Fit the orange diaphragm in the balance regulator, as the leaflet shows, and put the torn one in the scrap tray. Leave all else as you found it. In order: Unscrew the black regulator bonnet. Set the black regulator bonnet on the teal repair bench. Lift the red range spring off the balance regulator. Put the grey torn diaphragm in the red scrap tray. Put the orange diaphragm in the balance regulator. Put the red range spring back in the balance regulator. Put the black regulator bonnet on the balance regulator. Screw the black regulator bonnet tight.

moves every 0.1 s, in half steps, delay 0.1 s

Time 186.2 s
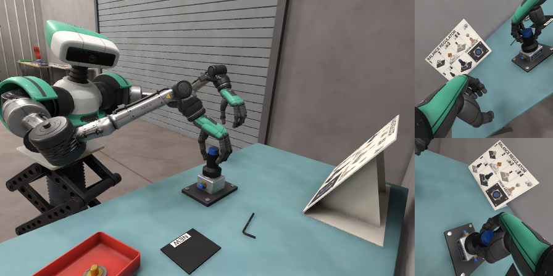C518 R507570422500600500599500488029t515525624i521568625m504569625r487563621l472565609e411553390 L525559487500600500430500572045t515483625i521424626m504424625r488424622l472421609e460548563

R499500502500540500500t504527492i499483495
R499500502499538502500
R500500500499538502500t505526492
R502500501500538500500t504523493i499484496m500490497
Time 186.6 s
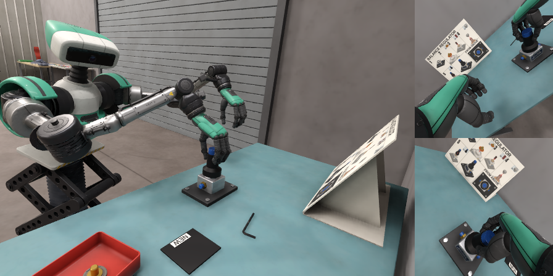C518 R507570422500600500592500460028t515526624i522568625m504570625r487563621l472565609e414552393 L525559487500600500430500572045t515483625i521424626m504424625r488424622l472421609e460548563

R500500500500538500500t504520494i499486496m500491497e516486519
R499500502500538500500t503519495i499487496m500492497
R501500503499538502500t503517495
R501500503499538502500t502516496i498488497
